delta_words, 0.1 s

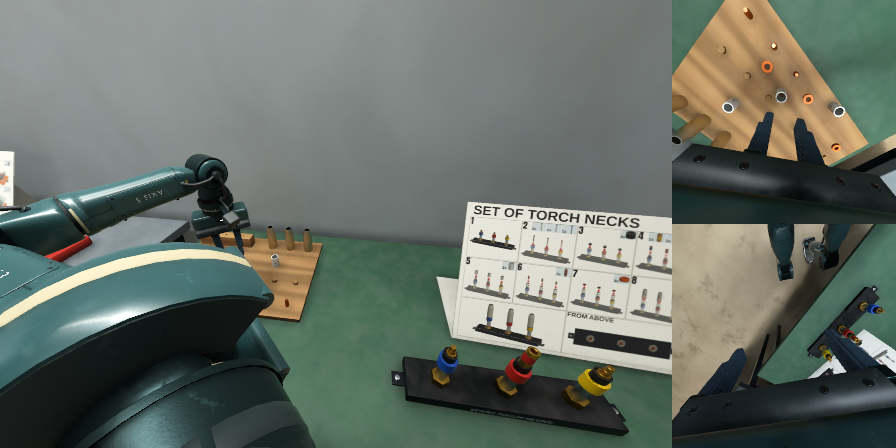R 326 146 -57, 0 100 0, -64 0 76, 110. L -258 364 450, 1 100 0, -88 1 -47, 30. Base. Head 50 32. Camera 488, 0 53 85, 100 0 0

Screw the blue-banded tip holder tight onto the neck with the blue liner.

R right 0 L left 48 down 11 away 23 ccw 9 tipleft 1 B500500500
